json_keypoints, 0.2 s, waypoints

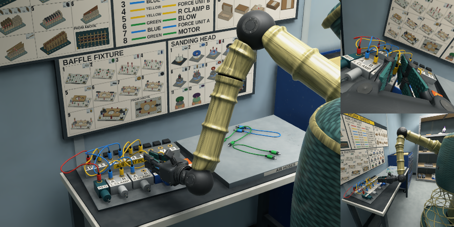R 764 75 114, 99 5 -9, 5 -100 4, 13. Base. Camera -415 922 931, 72 -57 -41, -63 -78 -2
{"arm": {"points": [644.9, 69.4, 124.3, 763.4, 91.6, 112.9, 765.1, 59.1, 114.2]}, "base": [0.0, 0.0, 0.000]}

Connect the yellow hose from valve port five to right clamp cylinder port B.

{"arm": {"points": [661.1, 71.2, 114.3, 780.6, 86.7, 107.3, 781.1, 59.8, 107.3]}, "base": [0.1, 0.0, 0.000]}
